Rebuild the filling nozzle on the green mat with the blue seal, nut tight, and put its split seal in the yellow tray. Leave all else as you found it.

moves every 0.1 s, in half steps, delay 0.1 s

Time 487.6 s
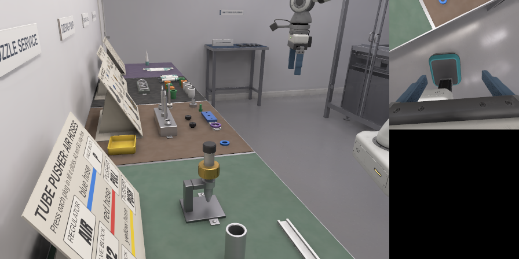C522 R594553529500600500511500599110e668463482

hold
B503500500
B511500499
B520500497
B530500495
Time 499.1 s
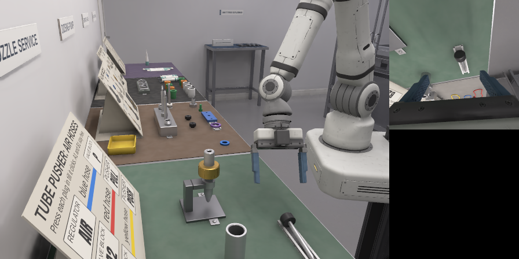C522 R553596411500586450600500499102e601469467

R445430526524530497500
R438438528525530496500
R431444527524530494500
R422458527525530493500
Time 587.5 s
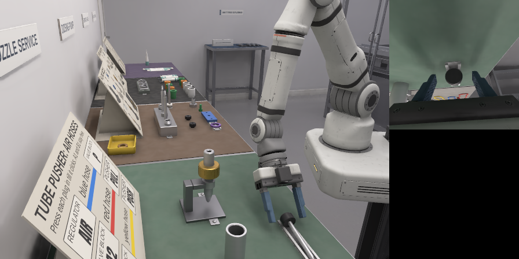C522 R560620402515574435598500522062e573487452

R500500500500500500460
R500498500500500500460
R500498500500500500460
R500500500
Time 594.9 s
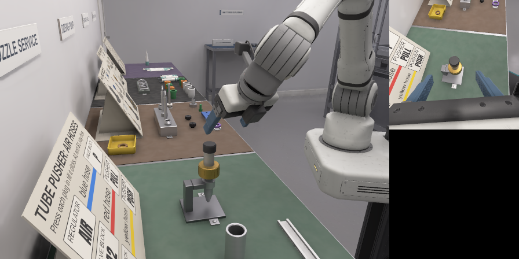C522 R519560408471576558589500545085e593481441

hold
hold
hold
hold
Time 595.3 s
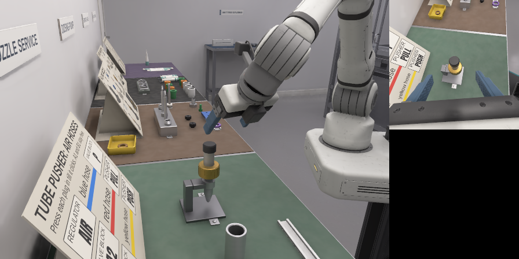C522 R519560408471576558589500545085e593481441

done
